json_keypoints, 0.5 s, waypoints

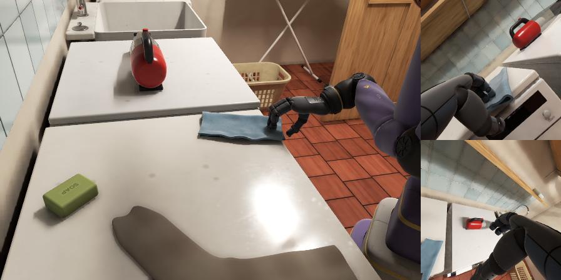R 486 36 479, 0 0 -100, 100 0 0, 83, tips 17 -11 104, 26 92 107, 7 92 107. L 408 91 9, 37 32 -87, -65 -58 -49, 41, tips 17 -11 105, 26 -68 106, 7 -68 106. Camera 192 811 452, 42 -72 -56, -85 -52 4
{"right": {"points": [486.2, 35.7, 598.6, 434.6, 35.6, 478.7, 537.2, 35.6, 478.4], "thumb": [16.7, -10.8, 104.2], "index": [26.3, 91.7, 106.6], "middle": [7.2, 91.7, 106.6]}, "left": {"points": [363.7, 52.7, 113.8, 388.2, 72.9, -5.9, 428.1, 108.6, 23.9], "thumb": [16.7, -11.1, 105.4], "index": [26.3, -68.0, 106.4], "middle": [7.2, -68.0, 106.4]}}

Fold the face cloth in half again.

{"right": {"points": [485.6, 36.5, 598.8, 434.1, 36.4, 478.9, 536.7, 36.4, 478.7]}, "left": {"points": [361.4, 72.9, 106.0, 389.9, 86.2, -13.8, 437.1, 112.3, 16.2], "thumb": [16.7, -11.2, 105.4], "index": [26.3, -69.0, 106.4], "middle": [7.2, -69.0, 106.4]}}
